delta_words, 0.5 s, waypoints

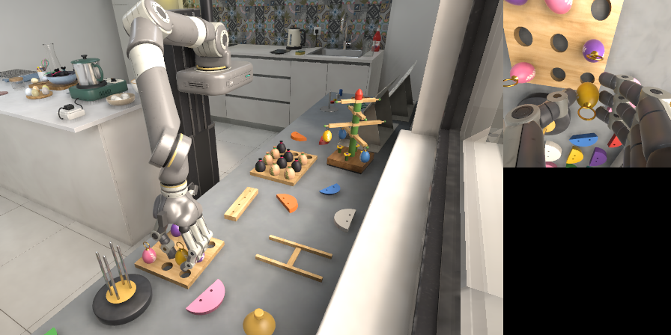R -196 567 600, -3 100 -9, 94 0 -34, 33, tips 0 -28 175, 30 25 177, 0 28 178, -30 25 177. Base. Camera 1451, -2 48 88, 100 3 0

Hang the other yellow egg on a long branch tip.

R right 45 up 78 away 43 cw 4 tipright 1 close 15t500501500i500500500m500498499r500500500 B500500500
